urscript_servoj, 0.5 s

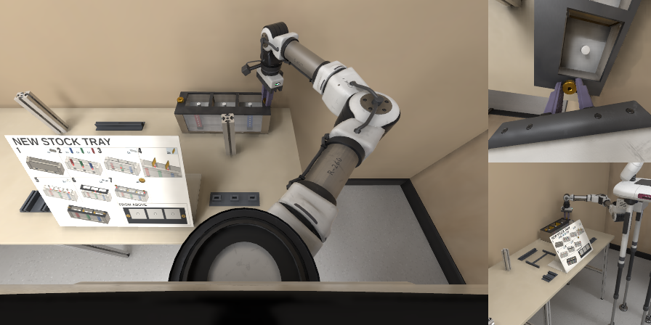R joints 47 95 -91 77 -85 90 -83, 841 -87 125, 0 1 -100, 92 40 1, 25. Torso joints 682. Base. Head 0 57. Camera 240 0 610, 54 0 -84, 0 -100 0
servoj([0.8183, 1.6527, -1.5800, 1.3411, -1.4844, 1.5747, -1.4555])
rq_move(198)
set_torso([0.682])
set_base([0.000, 0.000, 0.0000])
set_head([0.0004, 1.0009])

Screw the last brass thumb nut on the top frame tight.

servoj([0.8185, 1.6584, -1.5872, 1.3425, -1.4788, 1.5681, -1.2007])
rq_move(254)
set_base([0.000, 0.000, -0.0002])
